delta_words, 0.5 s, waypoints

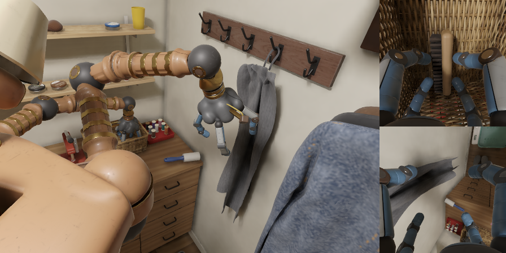R 165 440 652, 40 88 25, -91 34 26, 131, tips 0 -76 179, 75 0 179, 0 75 179, -76 0 178. L -306 940 1226, -7 99 12, -97 -10 21, 61, tips 0 40 179, 41 -3 178, 3 -41 178, -39 2 178. Camera 1002, 5 55 83, 100 -9 0

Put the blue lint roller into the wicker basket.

R right 0 ccw 1 open 1t500500500i500500500m500501500r500500500 L right 18 up 110 near 19 tipaway 0 open 26t500513500i513503500m497487501r486498501
